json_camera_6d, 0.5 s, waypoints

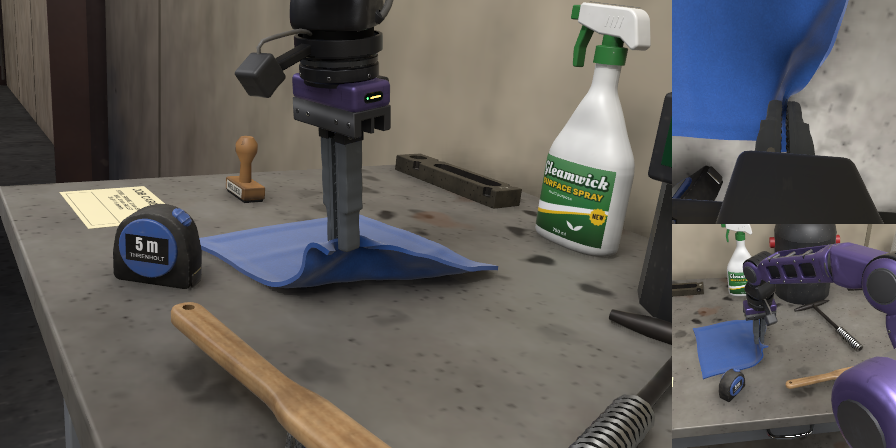R 6 8 609, 3 92 39, 63 29 -73, 4. Camera 249, 8 -95 -30
{"arm": {"position": [0.006, 0.008, 0.609], "rotation": [0.780, -0.263, 0.568, 0.625, 0.289, -0.725], "gripper": 0.004}}

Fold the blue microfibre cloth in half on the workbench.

{"arm": {"position": [-0.007, -0.022, 0.650], "rotation": [0.781, -0.264, 0.567, 0.624, 0.289, -0.726], "gripper": 0.000}}
